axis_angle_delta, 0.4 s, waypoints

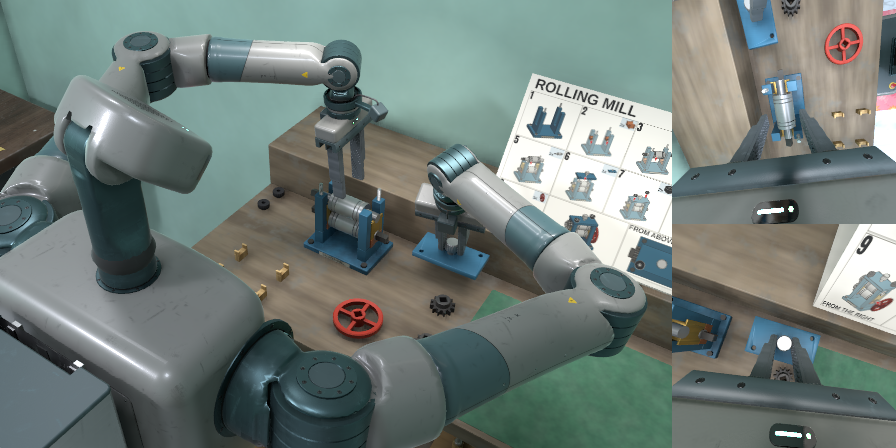R 720 -115 91, 36 7 -93, 19 -98 0, 27. L 685 105 174, 7 -5 -100, -100 1 -7, 57. Base. Camera -285 -490 1008, 65 42 -64, 55 -84 1

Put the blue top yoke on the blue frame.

right position: -0.2 0.2 1.1; rotation: -0.01 -1.00 -0.03 0.4; gripper: 0.1
left position: 0.1 0.5 0.2; rotation: 0.01 0.04 1.00 1.3
base: 0.0 0.0 0.0
